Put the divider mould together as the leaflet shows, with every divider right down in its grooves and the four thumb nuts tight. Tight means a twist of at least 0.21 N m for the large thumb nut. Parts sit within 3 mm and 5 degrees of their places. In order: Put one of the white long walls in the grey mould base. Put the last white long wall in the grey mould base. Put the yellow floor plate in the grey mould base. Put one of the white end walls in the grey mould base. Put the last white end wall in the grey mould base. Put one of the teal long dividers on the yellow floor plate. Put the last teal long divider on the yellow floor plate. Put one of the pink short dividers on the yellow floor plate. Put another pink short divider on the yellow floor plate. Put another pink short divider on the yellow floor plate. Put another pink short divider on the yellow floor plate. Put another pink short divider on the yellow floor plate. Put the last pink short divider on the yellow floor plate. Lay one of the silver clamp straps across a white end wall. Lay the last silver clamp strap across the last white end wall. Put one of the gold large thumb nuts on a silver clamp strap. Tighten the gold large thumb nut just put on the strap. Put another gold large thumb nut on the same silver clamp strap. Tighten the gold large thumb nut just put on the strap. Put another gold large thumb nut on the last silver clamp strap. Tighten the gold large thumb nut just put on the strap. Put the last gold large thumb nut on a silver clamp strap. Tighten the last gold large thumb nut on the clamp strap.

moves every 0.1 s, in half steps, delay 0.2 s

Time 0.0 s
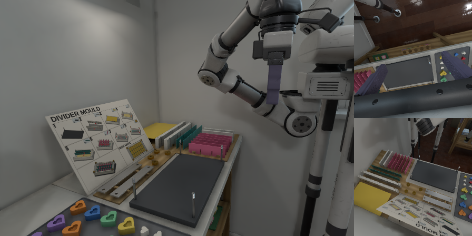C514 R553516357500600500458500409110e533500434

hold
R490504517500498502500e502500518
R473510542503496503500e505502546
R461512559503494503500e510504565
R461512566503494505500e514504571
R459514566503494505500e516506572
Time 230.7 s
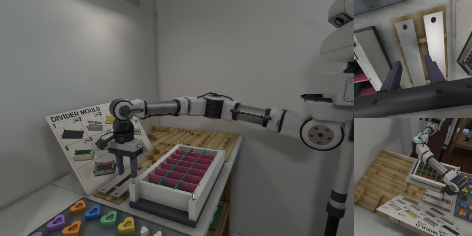C514 R455587402499600500409500542046e536535443

hold
R500510500
R500518500
R502526500
R501528498
R501528498
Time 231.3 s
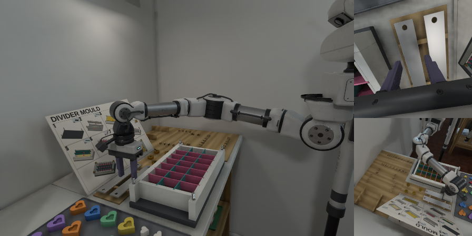C514 R455590402499600500409500542046e536537443

R500524498
R498520500
R498514500
R500508500
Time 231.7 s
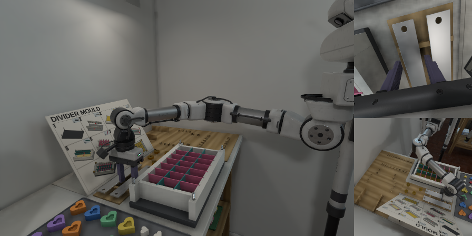C514 R455595402499600500409500542046e536539443

hold
R500500500
R500500500500500500460
R500500500500500500460
R500500500500500500460
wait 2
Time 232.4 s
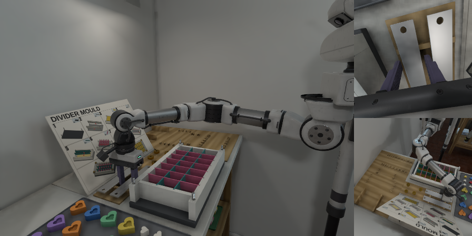C514 R455596402499600500409500542046e536540443

R500500500500500500464
hold
hold
R500488500
R500476500
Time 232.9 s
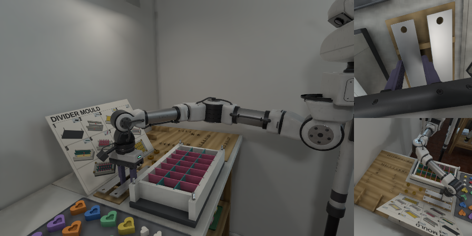C514 R455596402499600500409500542035e536540443

R500460500
R500450502
R500438502
R502430500
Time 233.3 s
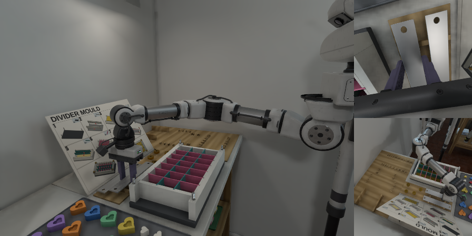C514 R455589402499600499409500542035e536536443

R502428500
R500430498
R500442498502504500500
R504456493502508500500
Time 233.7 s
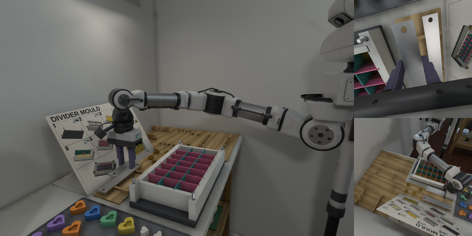C514 R455575402499600499409500542035e536529441

R508474490500516500500
R511490487500522500500
R515500484500526500500
R516500482500526500500
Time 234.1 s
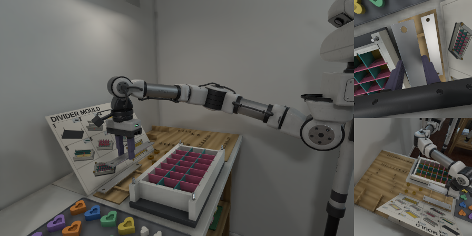C514 R457569400499600500415499553035e536526440

R515500484500526500500e503504505
R515500484500526500500
R515500484500526500500
R515498484500526500500
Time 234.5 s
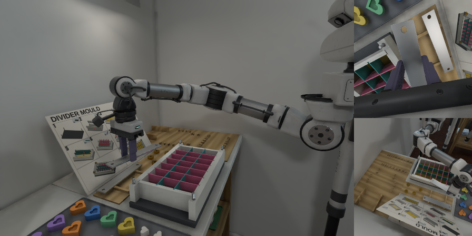C514 R459569397499600500425499567035e537526441

R515500484500526500500
R515502484500526500500
R516500483500526500500
R516498483500526498500
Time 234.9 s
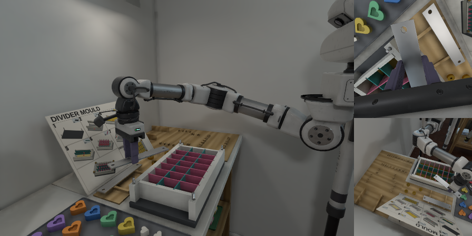C514 R463569393499600500441499581035e538525442

R516498482500526498500
R516498482500526500500
R516498483500526500500
R517498485500526500500
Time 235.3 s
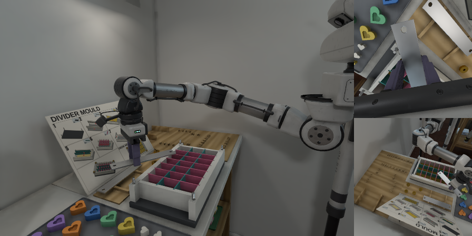C514 R466569390499600500455499589035e538524442

R515500484500526500500
R515500484500526500500
R516500482500526500500
R515500484500526500500
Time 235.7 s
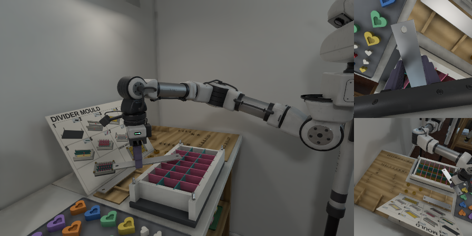C514 R469569386499600500473499596035e539523443

R515500484500526500500
R513500484498526499500
R515500484498526499500
R515500484500526500500
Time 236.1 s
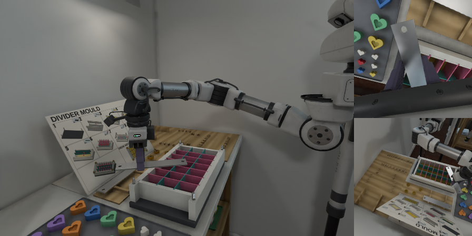C514 R472569383499600500494500600035e539521443

R515500484500526500500
R514498482500526500500
R514500482500526500500
R514500482500526500500
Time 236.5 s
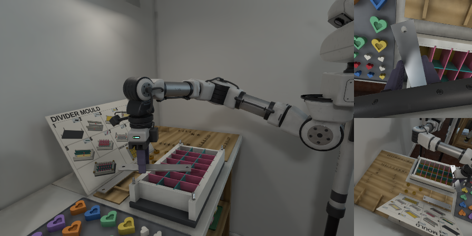C514 R475569380499600500511500599035e540520443

R514500482500526500500
R514498482500526500500
R512498483500522498500
R511500487500520498500
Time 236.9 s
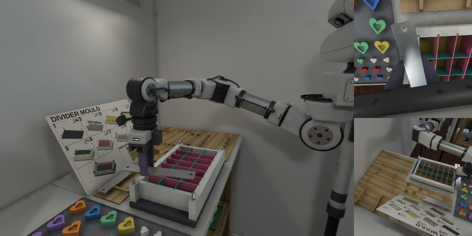C514 R478569376499600500531500595035e540518442

R506506490500514500500
R503512495500510500500
R501518496500506500500
R501522498500504500500
